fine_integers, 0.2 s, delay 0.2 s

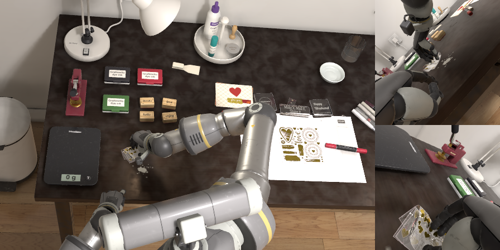R 621 -297 773, 6 1 -100, 97 -23 6, 23, tips 13 23 104, 18 59 106, 3 58 105, -11 57 102, -23 58 92. L 506 -96 796, 10 -15 -98, -56 81 -18, 0, tips 27 -66 79, 24 -92 102, 4 -34 54, -8 -32 50, -18 -32 46. Camera -20 426 2360, 31 -48 -82, -72 -68 12
62119,-29716,77345,24341,19307,861,2261,1315,2317,10417,1791,5886,10555,330,5788,10532,-1051,5734,10200,-2321,5832,9184,50630,-9613,79556,-9260,29395,-2623,0,2740,-6588,7925,2417,-9191,10168,438,-3374,5376,-840,-3191,4957,-1844,-3172,4558

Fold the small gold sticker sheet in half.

61903,-29806,77454,23182,16829,3051,3128,1282,1619,10535,1724,5910,10547,327,5941,10616,-1051,5832,10198,-2322,6050,9184,50690,-9637,79531,-9263,29396,-2614,0,2739,-6585,7920,2412,-9197,10164,442,-3415,5347,-843,-3195,4941,-1852,-3105,4617
